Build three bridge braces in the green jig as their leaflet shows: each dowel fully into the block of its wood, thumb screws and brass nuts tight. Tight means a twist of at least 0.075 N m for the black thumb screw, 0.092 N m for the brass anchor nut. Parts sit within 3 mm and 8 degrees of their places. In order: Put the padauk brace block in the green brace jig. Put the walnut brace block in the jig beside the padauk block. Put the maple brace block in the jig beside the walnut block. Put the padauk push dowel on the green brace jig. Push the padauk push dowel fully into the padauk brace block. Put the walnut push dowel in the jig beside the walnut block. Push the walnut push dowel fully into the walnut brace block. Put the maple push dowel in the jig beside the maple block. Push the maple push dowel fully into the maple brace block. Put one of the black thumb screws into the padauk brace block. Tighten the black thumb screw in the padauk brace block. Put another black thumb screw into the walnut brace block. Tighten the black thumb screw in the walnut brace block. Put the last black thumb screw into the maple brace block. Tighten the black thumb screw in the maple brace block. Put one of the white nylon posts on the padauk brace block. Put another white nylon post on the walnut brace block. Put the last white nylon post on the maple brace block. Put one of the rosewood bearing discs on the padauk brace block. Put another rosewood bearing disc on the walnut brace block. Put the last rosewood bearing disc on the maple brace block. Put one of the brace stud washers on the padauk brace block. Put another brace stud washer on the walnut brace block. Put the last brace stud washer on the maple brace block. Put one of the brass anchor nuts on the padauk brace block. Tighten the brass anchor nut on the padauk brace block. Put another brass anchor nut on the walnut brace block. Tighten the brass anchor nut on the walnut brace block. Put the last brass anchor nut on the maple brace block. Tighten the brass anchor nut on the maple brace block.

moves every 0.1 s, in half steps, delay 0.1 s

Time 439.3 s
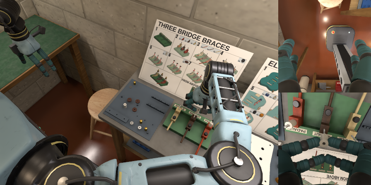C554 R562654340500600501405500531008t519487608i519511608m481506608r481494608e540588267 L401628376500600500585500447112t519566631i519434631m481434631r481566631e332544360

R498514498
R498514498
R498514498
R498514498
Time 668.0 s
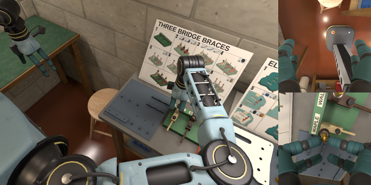C554 R541653346499600500473500404008t519488609i519512609m481512609r481488609e539593270 L401628376500600500585500447112t519566631i519434631m481434631r481566631e331545360

Rt500505500i500495501m500495501r500505501
hold
Rt500505500i500495500m500495500r500505500
Rt500499500i500500499m500495500r500505500
Rt500502498i500497498m500498498r500502498
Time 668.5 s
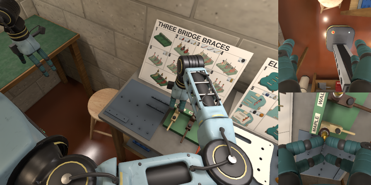C554 R541653346500600500473500404002t519491610i519509610m481508609r481492609e539593270 L401628376500600500585500447112t519566631i519434631m481434631r481566631e331545360

Rt500503497i500496496m500497497r500503497
Ri500496497
Rt500504498i500495497m500497497r500503497
R500500498500502500500i500494496m500496497r500504497
R500500500500512500500t500505497i500493496
R500502502500530500500
R504502507500568500500i500492495m500495497r500505497
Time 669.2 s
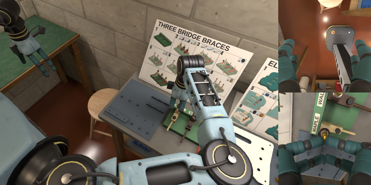C554 R541653346500600500472500404001t519491609i519509609m481506608r481494608e539593270 L401628376500600500585500447112t519566631i519434631m481434631r481566631e331545360

R509502512500608500500
R513502514500636500500
R517502513500648500500e496502519
R520502508500652500500e498498517
